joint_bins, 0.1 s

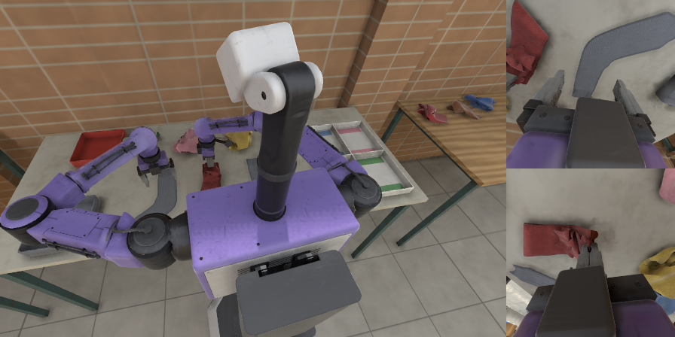R joints 99 -13 55 53 -36 -80 -3, 541 91 872, 0 0 -100, 99 -13 0, 5. L joints 92 71 85 118 -59 -104 -95, 444 290 940, 0 -1 -100, -11 99 -1, 94. Torso joints 754. Base. Camera -184 112 1667, 62 -19 -76, -26 -96 3

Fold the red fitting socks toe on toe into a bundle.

136 129 127 140 125 133 136 0 128 128 128 128 128 128 128 255 128 128 128 128
